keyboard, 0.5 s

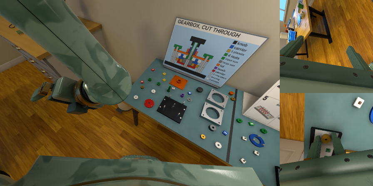R 579 511 -59, 0 100 1, 14 -1 99, 28. L -232 265 145, -85 53 7, 53 83 18, 110. Base. Camera 1312, 0 83 56, 100 0 0

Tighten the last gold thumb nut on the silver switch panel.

R> d1 q52
